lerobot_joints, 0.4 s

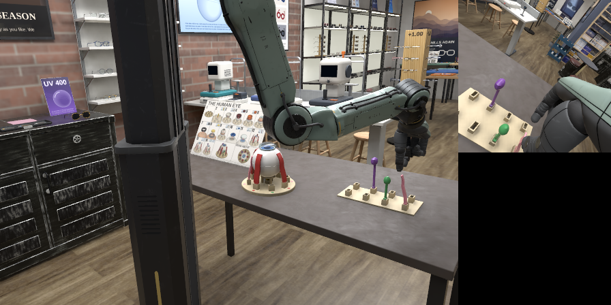R joints -14 11 92 23 -74 -34, 582 228 956, -4 4 -100, 66 75 0, 16, tips 19 32 148, 20 80 150, 8 53 90, -13 48 80. Torso joints 817. Base. Camera 88 -781 1314, -4 96 -29, 100 3 -4
{"j1.pos": -14.3, "j2.pos": 11.5, "j3.pos": 92.2, "j4.pos": 23.3, "j5.pos": -74.3, "j6.pos": -34.0, "grip.pos": 14, "thumb_x.pos": 19.5, "thumb_y.pos": 31.9, "thumb_z.pos": 148.4, "index_x.pos": 20.2, "index_y.pos": 80.4, "index_z.pos": 149.8, "middle_x.pos": 8.1, "middle_y.pos": 52.8, "middle_z.pos": 89.6, "ring_x.pos": -13.4, "ring_y.pos": 48.5, "ring_z.pos": 79.6, "t1.pos": 816.7, "forward.pos": 0.0, "left.pos": 0.0, "turn_left.pos": 0.0}

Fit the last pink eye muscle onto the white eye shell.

{"j1.pos": -13.5, "j2.pos": 12.0, "j3.pos": 85.0, "j4.pos": 24.6, "j5.pos": -69.2, "j6.pos": -38.5, "grip.pos": 14, "thumb_x.pos": 19.6, "thumb_y.pos": 31.8, "thumb_z.pos": 148.4, "index_x.pos": 19.8, "index_y.pos": 81.2, "index_z.pos": 149.8, "middle_x.pos": 8.0, "middle_y.pos": 52.8, "middle_z.pos": 89.2, "ring_x.pos": -13.4, "ring_y.pos": 48.5, "ring_z.pos": 79.4, "t1.pos": 816.7, "forward.pos": 0.1, "left.pos": 0.0, "turn_left.pos": 0.0}
